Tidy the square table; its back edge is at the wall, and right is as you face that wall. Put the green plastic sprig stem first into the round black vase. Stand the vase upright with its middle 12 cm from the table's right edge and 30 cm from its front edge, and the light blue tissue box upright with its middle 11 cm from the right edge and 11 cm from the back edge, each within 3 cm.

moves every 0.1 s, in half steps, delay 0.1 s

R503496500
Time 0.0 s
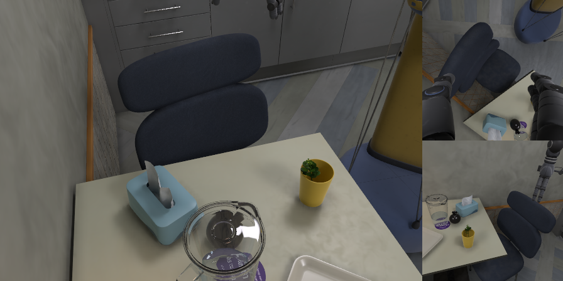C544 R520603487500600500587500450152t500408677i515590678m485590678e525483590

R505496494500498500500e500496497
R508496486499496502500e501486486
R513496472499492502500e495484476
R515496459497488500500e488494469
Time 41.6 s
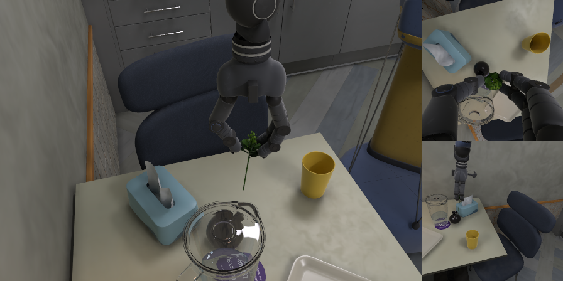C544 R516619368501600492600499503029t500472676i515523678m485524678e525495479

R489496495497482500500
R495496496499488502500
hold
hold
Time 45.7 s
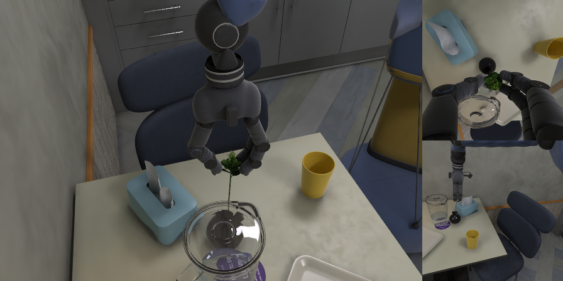C544 R507625361503600493598498518029t500472676i515523678m485524678e526527476

R496504495500500500500e495522484
R498502496e496518485
hold
hold
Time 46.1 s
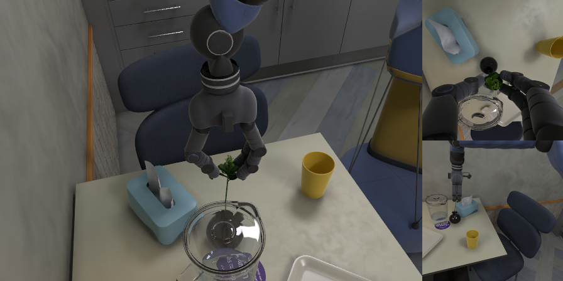C544 R506627360504600494598497518028t500473676i515524678m485524679e524530474

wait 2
R503498502
R503500502
R502502501
R503504500
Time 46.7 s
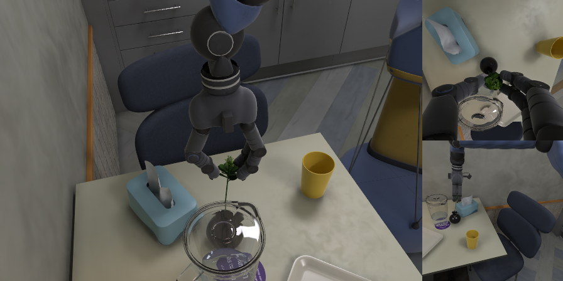C544 R506627360504600494598498518028t500473676i515524678m485524679e524531474

R504506501
R504508501
R503508500e501504491
R503508500
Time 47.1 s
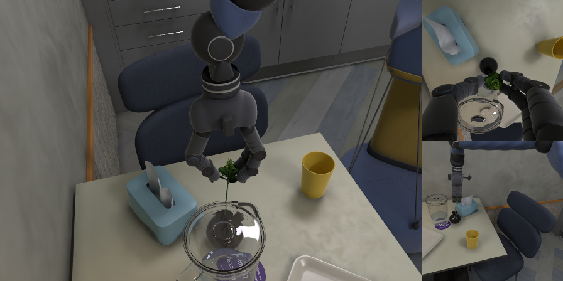C544 R506629360504600494598498518028t500473676i515524678m485524679e524532474

R503506500
R503508500
R501506498
R501506498
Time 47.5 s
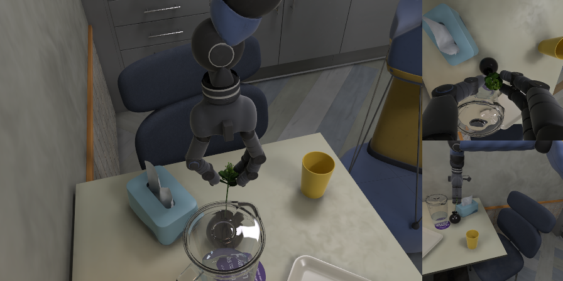C544 R506631360504600494598498518028t500473676i515524678m485524679e524532474

R501506498
R503508500
R501508498
R501508498
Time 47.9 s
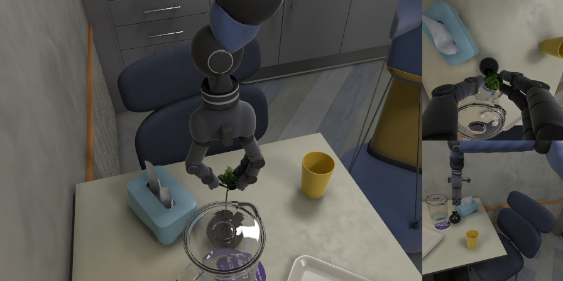C544 R506634359504600494598498518028t500473676i515524678m485524679e524533473

R501508498
R503508500
R503506500
R503506500
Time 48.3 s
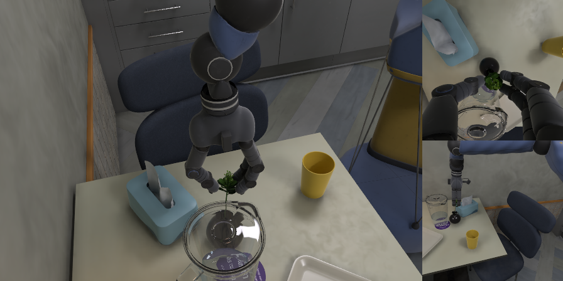C544 R505636359504600494598498518028t500473676i515524678m485524679e523534472

R501508498
R501508498
R501506498
R503506500
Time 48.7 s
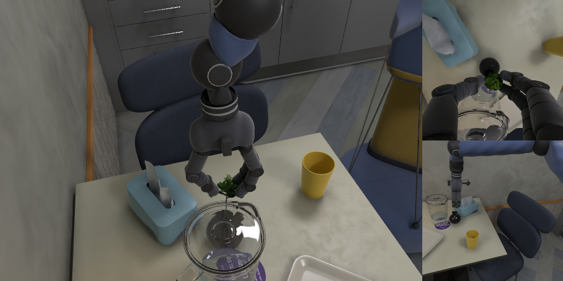C544 R505638358504600494598497518028t500473676i515524678m485524679e523535472

R503506500
R501508498
R501508498
R503508500i500497499m500494498
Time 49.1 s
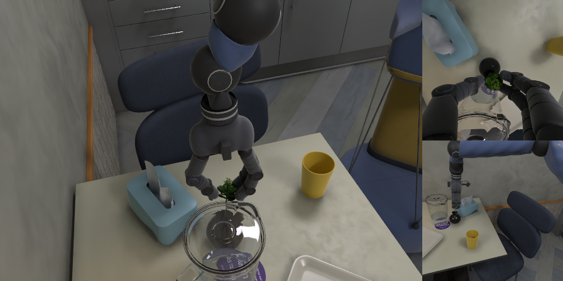C544 R505641358504600494598498518028t500473676i515524678m485524679e523536471

R503506500
R503508500
R501508498
R501508498
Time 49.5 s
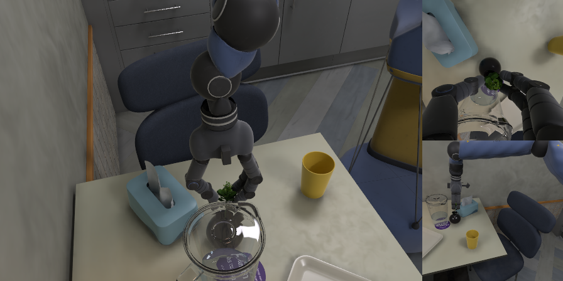C544 R505643358504600494598498518028t500473676i515523678m485524678e522537471

R503506500
R503506500
R503508500e495520489
R501508498
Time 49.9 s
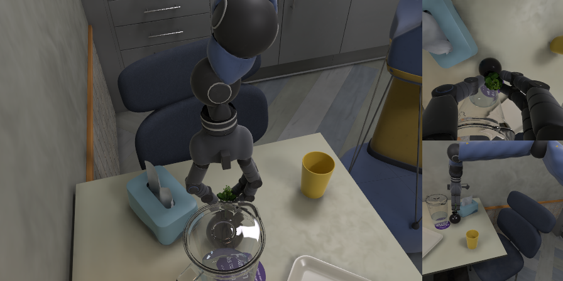C544 R505645357504600494598498518028t500473676i515523678m485524678e522538470

R501506498
R503504500
R503502500
R503500500
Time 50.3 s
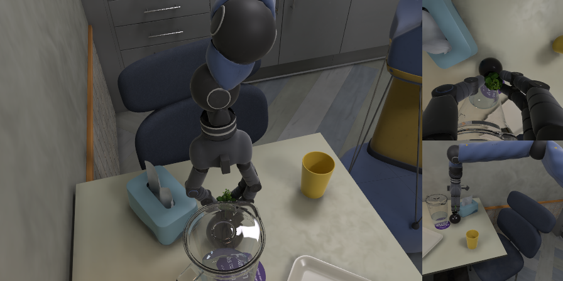C544 R505647357504600494598498518028t500473676i515523678m485524678e522540470

hold
R502498501
hold
hold
Rt500504499i500498500m500495499
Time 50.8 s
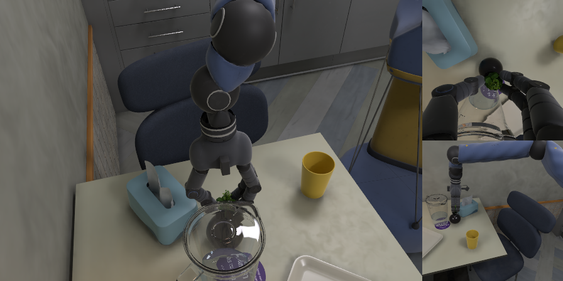C544 R504648357504600494598498518028t500473676i515523678m485524678e522540469

R503498500498498499500t500501500i500499500m500498500
R504498501496496499500t500499500i500501500m500501500
R503498502494496501500t500498500i500502500m500502500
R502498504492494501500t500497500i500504500m500503500
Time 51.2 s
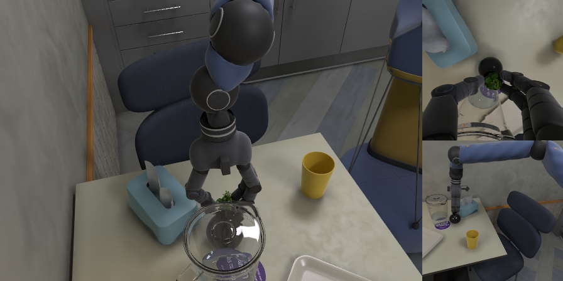C544 R505648357504600492598498520031t500472676i515524678m485525679e521541470

R502500504492492501500t500496500i500505500m500504500
R503502502490492500500t500488500i500513500m500513499
R502504501490492500500t500481500i500520500m500520499
R500506503490492500500t500475500i500525500m500525499
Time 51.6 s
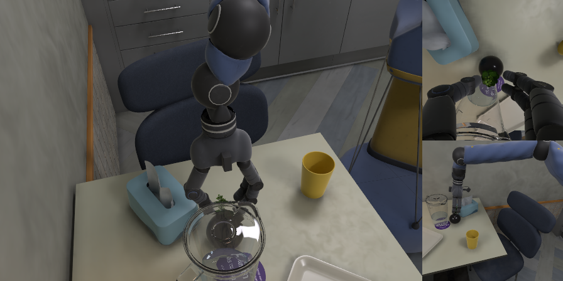C544 R504649357504599486597500526048t500463676i515534678m485534678e518541476

R500504503490492500500t500479500i500522500m500522500
R499504504490492500500t500488500
R502506504491492499500
R500506503491492499500
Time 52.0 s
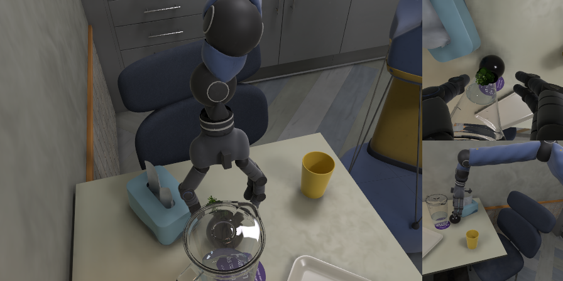C544 R504651357505598479595502532096t500440677i515558679m485558678e515543482

R500508503490492500500
R500508503490492500500
R499506504490492500500
R500506503490492500500
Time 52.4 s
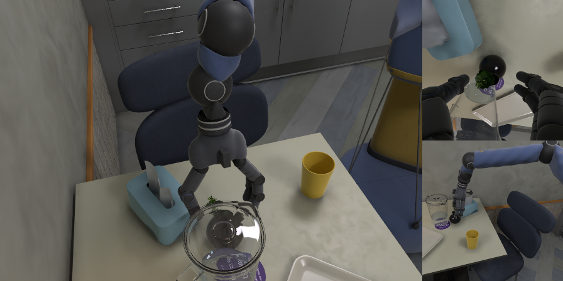C544 R504653357507596473593504537097t500439677i515559678m485559678e512546487

R500506503491492499500
R499508504491492499500e491508519
R500508503490492500500e494500518
R502504504492492501500e497500515
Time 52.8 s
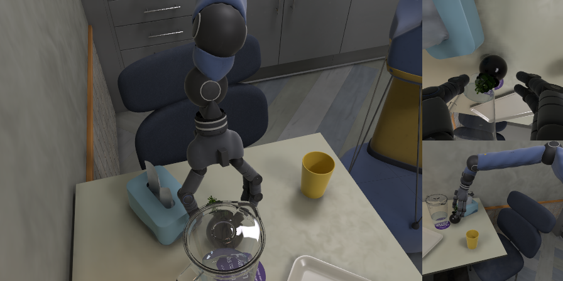C544 R503655358509594468590506542097t500439677i515559678m485559678e510548492

R500502503493494500500e496502512
R500502503494496498500e499498509
R500500503
R503500502497498500500
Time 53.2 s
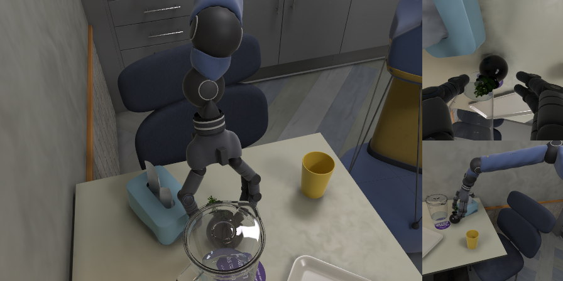C544 R503657358511593464589508546097t500439677i515559678m485559678e509546495

hold
hold
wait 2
R502498501
R502502501
